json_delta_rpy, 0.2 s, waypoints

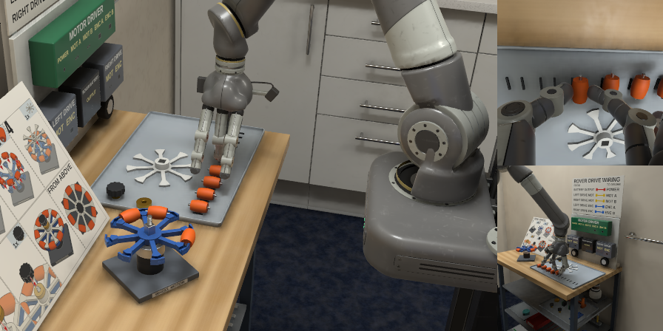R 462 -232 842, 1 8 -100, 7 99 8, 16, tips 0 -21 176, 30 112 167, 0 19 178, -30 112 167. Camera 221 1160 1640, 12 -85 -51, -99 -16 5

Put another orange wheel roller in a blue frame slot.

{"arm": {"position": {"x": 0.1, "y": 7.8, "z": 31.5}, "rotation": {"roll": 0.0, "pitch": -0.1, "yaw": -0.7}, "grip": 0.01, "thumb": {"thumb_x": 0.0, "thumb_y": 10.6, "thumb_z": -4.4}, "index": {"index_x": 0.0, "index_y": -8.0, "index_z": 4.9}, "middle": {"middle_x": 0.0, "middle_y": -17.0, "middle_z": -7.1}, "ring": {"ring_x": 0.0, "ring_y": -7.4, "ring_z": 4.5}}}
